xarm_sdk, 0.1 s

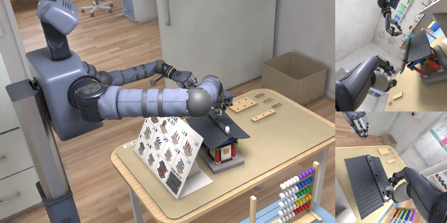R 616 -126 310, 0 -1 -100, 87 49 0, 10, tips 15 34 124, 23 60 125, 6 59 125, -10 42 58, -22 41 52. L 675 173 248, 45 -45 -77, -10 83 -55, 16, tips 15 -31 125, 24 -62 125, 6 -62 125, -10 -41 66, -22 -39 60. Base. Camera -219 -1291 1263, 38 75 -55, 86 -50 -9
right.set_servo_cartesian([615.8, -125.6, 310.1, -179.9, 0.4, 119.1])
right.set_gripper_position(90)
right.move_thumb(14.7, 34.0, 124.0)
right.move_index(23.5, 59.6, 125.0)
right.move_middle(6.0, 58.7, 125.2)
right.move_ring(-10.4, 42.3, 57.7)
right.move_little(-21.5, 41.0, 52.4)
left.set_servo_cartesian([674.9, 173.5, 247.6, -144.6, 19.1, -159.9])
left.set_gripper_position(140)
left.move_thumb(14.6, -31.4, 124.6)
left.move_index(23.6, -61.9, 125.4)
left.move_middle(5.9, -62.4, 125.4)
left.move_ring(-9.8, -40.5, 66.4)
left.move_little(-21.7, -39.2, 59.8)
base.move(0.0, 0.0, 0.0)

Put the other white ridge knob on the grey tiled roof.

right.set_servo_cartesian([629.1, -87.4, 310.3, -180.0, 0.4, 119.8])
right.set_gripper_position(0)
right.move_thumb(15.7, 40.7, 122.1)
right.move_index(22.7, 55.7, 123.8)
right.move_middle(5.7, 56.3, 124.3)
right.move_ring(-10.6, 42.6, 57.6)
right.move_little(-20.9, 40.2, 53.1)
left.set_servo_cartesian([675.0, 173.6, 247.6, -144.6, 19.0, -159.9])
left.set_gripper_position(143)
left.move_thumb(14.6, -31.4, 124.8)
left.move_index(24.0, -62.3, 125.8)
left.move_middle(5.9, -62.6, 125.5)
left.move_ring(-9.8, -40.6, 66.4)
left.move_little(-21.5, -39.2, 59.9)
base.move(0.2, 0.0, 0.0)
